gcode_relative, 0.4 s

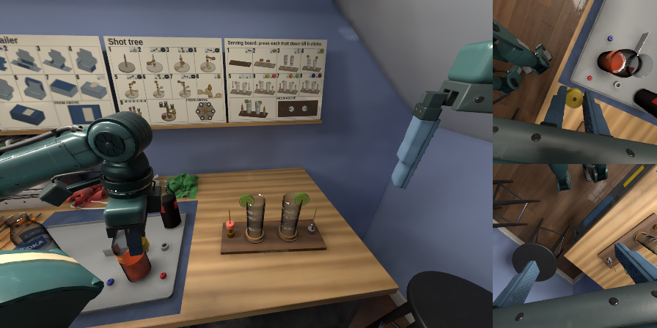R 337 -101 406, 0 0 -100, 0 100 0, 110. L 231 326 217, -12 11 -99, 70 71 0, 24. Base. Head 26 29. Camera 111 40 512, 79 38 -48, 43 -90 0

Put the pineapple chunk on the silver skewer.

T2 G91 G1 X10.6 Y-16.3 Z0.0 A0.1 B-0.1 C-2.6 S14.3
